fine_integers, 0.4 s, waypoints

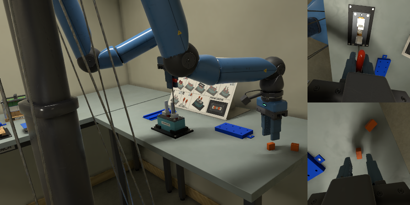R 435 -394 858, 0 0 -100, -54 -84 0, 34. L 395 -11 1009, 0 0 -100, 96 -26 0, 16. Base. Camera -410 -699 1238, 68 68 -27, 68 -72 -10
43455,-39362,85786,-30109,8911,-30,3387,39517,-1079,100931,24934,19048,-27,1558,0,0,0

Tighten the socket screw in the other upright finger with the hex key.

43471,-39360,85783,-30109,8912,-27,3387,39451,-1033,100899,29729,10071,-61,873,1,-4,5
